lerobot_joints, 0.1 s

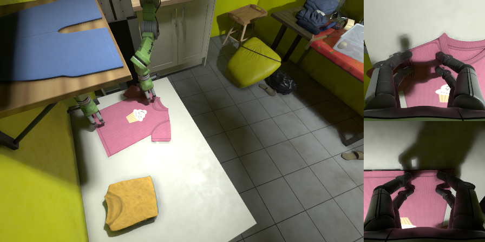R joints 12 -6 52 49 141 116 -60, 506 -291 16, 0 0 -100, -99 -15 0, 50, tips 18 -33 146, 18 33 146, -18 33 146, -18 -32 146. L joints -26 -3 37 67 136 125 -9, 458 14 16, 0 0 -100, 99 15 0, 50, tips 18 33 147, 18 -33 147, -18 -33 146, -18 33 146. Torso joints 730. Base. Camera 1157 -100 792, -49 24 -84, 41 91 2
{"right_j1.pos": 12.4, "right_j2.pos": -6.1, "right_j3.pos": 51.7, "right_j4.pos": 49.3, "right_j5.pos": 141.1, "right_j6.pos": 116.5, "right_j7.pos": -60.1, "right_grip.pos": 39, "right_thumb_x.pos": 18.4, "right_thumb_y.pos": -32.7, "right_thumb_z.pos": 146.3, "right_index_x.pos": 18.4, "right_index_y.pos": 33.1, "right_index_z.pos": 146.4, "right_middle_x.pos": -18.4, "right_middle_y.pos": 33.0, "right_middle_z.pos": 146.5, "right_ring_x.pos": -18.4, "right_ring_y.pos": -32.4, "right_ring_z.pos": 146.3, "left_j1.pos": -26.0, "left_j2.pos": -3.4, "left_j3.pos": 36.6, "left_j4.pos": 67.3, "left_j5.pos": 136.1, "left_j6.pos": 125.0, "left_j7.pos": -9.0, "left_grip.pos": 39, "left_thumb_x.pos": 18.4, "left_thumb_y.pos": 32.6, "left_thumb_z.pos": 146.8, "left_index_x.pos": 18.4, "left_index_y.pos": -32.9, "left_index_z.pos": 146.5, "left_middle_x.pos": -18.4, "left_middle_y.pos": -33.0, "left_middle_z.pos": 146.3, "left_ring_x.pos": -18.4, "left_ring_y.pos": 32.8, "left_ring_z.pos": 146.4, "t1.pos": 730.5, "forward.pos": 0.0, "left.pos": 0.0, "turn_left.pos": 0.0}

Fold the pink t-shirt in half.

{"right_j1.pos": 12.4, "right_j2.pos": -5.6, "right_j3.pos": 50.9, "right_j4.pos": 49.0, "right_j5.pos": 141.6, "right_j6.pos": 115.8, "right_j7.pos": -59.7, "right_grip.pos": 39, "right_thumb_x.pos": 18.4, "right_thumb_y.pos": -32.9, "right_thumb_z.pos": 146.4, "right_index_x.pos": 18.4, "right_index_y.pos": 32.9, "right_index_z.pos": 146.6, "right_middle_x.pos": -18.4, "right_middle_y.pos": 32.9, "right_middle_z.pos": 146.6, "right_ring_x.pos": -18.4, "right_ring_y.pos": -32.9, "right_ring_z.pos": 146.5, "left_j1.pos": -25.9, "left_j2.pos": -3.0, "left_j3.pos": 36.1, "left_j4.pos": 66.8, "left_j5.pos": 136.4, "left_j6.pos": 124.4, "left_j7.pos": -8.8, "left_grip.pos": 40, "left_thumb_x.pos": 18.4, "left_thumb_y.pos": 32.5, "left_thumb_z.pos": 146.8, "left_index_x.pos": 18.4, "left_index_y.pos": -33.2, "left_index_z.pos": 146.6, "left_middle_x.pos": -18.4, "left_middle_y.pos": -33.2, "left_middle_z.pos": 146.6, "left_ring_x.pos": -18.4, "left_ring_y.pos": 33.3, "left_ring_z.pos": 146.6, "t1.pos": 729.9, "forward.pos": -0.1, "left.pos": 0.1, "turn_left.pos": 0.0}
